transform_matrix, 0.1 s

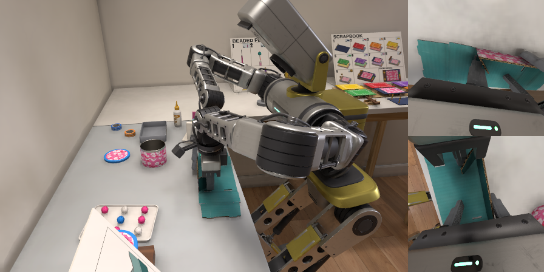R 342 8 823, 20 41 -89, 98 -12 17, 59. L 343 102 822, -1 -9 -100, -12 -99 10, 0. Base. Camera 462 788 1321, -13 -89 -44, -99 16 -3
right matrix: 0.032 0.978 0.205 0.342 0.905 -0.115 0.410 0.008 0.425 0.172 -0.889 0.823; gripper: 0.059
left matrix: 0.993 -0.121 -0.015 0.343 -0.122 -0.988 -0.094 0.102 -0.003 0.095 -0.995 0.822; gripper: 0.000
base: 0.000 0.000 0.000

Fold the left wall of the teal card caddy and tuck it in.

right matrix: 0.029 0.975 0.221 0.342 0.910 -0.117 0.397 0.007 0.413 0.190 -0.891 0.811
left matrix: 0.993 -0.120 -0.014 0.342 -0.120 -0.990 -0.071 0.144 -0.005 0.072 -0.997 0.825
